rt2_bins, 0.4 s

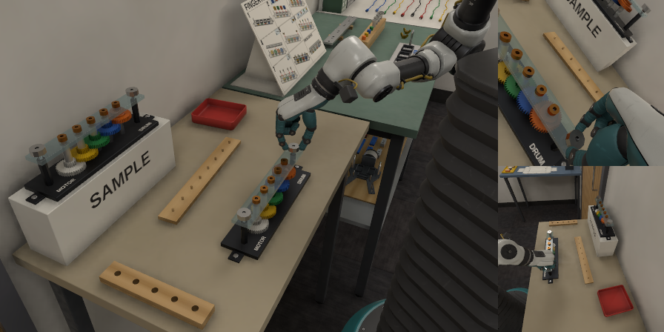R 307 -348 90, 0 0 -100, 87 -49 0, 11, tips 16 27 124, 15 63 126, 7 44 73, -10 40 66, -21 40 60. Base. Camera 765 300 608, -38 -71 -59, -88 47 0

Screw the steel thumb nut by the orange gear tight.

0 128 128 128 128 128 128 215 117 129 128 139 128 128 128 128 128 128 128 128 128 128 128 128 128 128
